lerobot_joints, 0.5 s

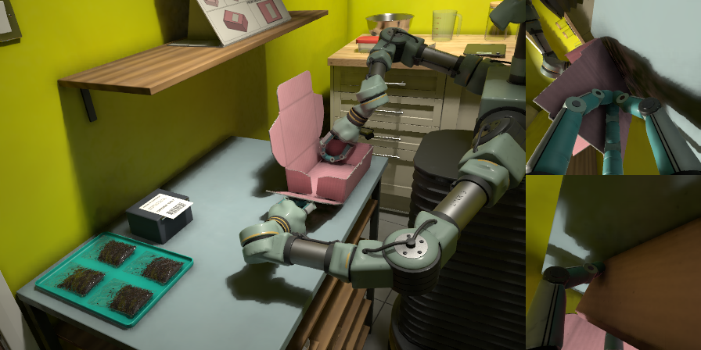R joints 108 11 -108 114 -140 87 161, 512 29 824, 55 9 -83, -23 97 -5, 9, tips 0 -21 144, 3 9 141, -6 5 142. L joints 46 70 -45 74 -61 107 54, 449 361 849, 5 -97 -23, -1 23 -97, 0, tips 0 5 147, 6 -4 146, -5 -4 147. Torso joints 181. Base. Camera 87 1147 1413, 45 -75 -48, -88 -47 -8
{"right_j1.pos": 108.1, "right_j2.pos": 11.0, "right_j3.pos": -107.9, "right_j4.pos": 114.5, "right_j5.pos": -140.3, "right_j6.pos": 87.3, "right_j7.pos": 160.5, "right_grip.pos": 6, "right_thumb_x.pos": 0.0, "right_thumb_y.pos": -20.5, "right_thumb_z.pos": 144.1, "right_index_x.pos": 2.8, "right_index_y.pos": 8.6, "right_index_z.pos": 141.4, "right_middle_x.pos": -6.3, "right_middle_y.pos": 5.3, "right_middle_z.pos": 141.7, "left_j1.pos": 45.7, "left_j2.pos": 70.0, "left_j3.pos": -45.1, "left_j4.pos": 74.0, "left_j5.pos": -61.4, "left_j6.pos": 107.2, "left_j7.pos": 54.5, "left_grip.pos": 0, "left_thumb_x.pos": 0.0, "left_thumb_y.pos": 4.6, "left_thumb_z.pos": 146.6, "left_index_x.pos": 5.9, "left_index_y.pos": -3.8, "left_index_z.pos": 145.8, "left_middle_x.pos": -4.8, "left_middle_y.pos": -4.2, "left_middle_z.pos": 147.0, "t1.pos": 181.1, "forward.pos": 0.0, "left.pos": 0.0, "turn_left.pos": 0.0}

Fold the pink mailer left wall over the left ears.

{"right_j1.pos": 108.7, "right_j2.pos": 9.4, "right_j3.pos": -108.8, "right_j4.pos": 113.6, "right_j5.pos": -139.7, "right_j6.pos": 88.2, "right_j7.pos": 159.8, "right_grip.pos": 13, "right_thumb_x.pos": 0.0, "right_thumb_y.pos": 6.4, "right_thumb_z.pos": 128.5, "right_index_x.pos": -19.0, "right_index_y.pos": -11.4, "right_index_z.pos": 118.3, "right_middle_x.pos": 19.4, "right_middle_y.pos": -11.2, "right_middle_z.pos": 118.6, "left_j1.pos": 56.6, "left_j2.pos": 67.8, "left_j3.pos": -46.8, "left_j4.pos": 75.1, "left_j5.pos": -70.9, "left_j6.pos": 112.4, "left_j7.pos": 60.9, "left_grip.pos": 18, "left_thumb_x.pos": 0.0, "left_thumb_y.pos": -17.2, "left_thumb_z.pos": 132.2, "left_index_x.pos": -18.8, "left_index_y.pos": 10.4, "left_index_z.pos": 125.8, "left_middle_x.pos": 21.6, "left_middle_y.pos": 12.7, "left_middle_z.pos": 124.5, "t1.pos": 180.9, "forward.pos": -0.1, "left.pos": -0.1, "turn_left.pos": 0.0}
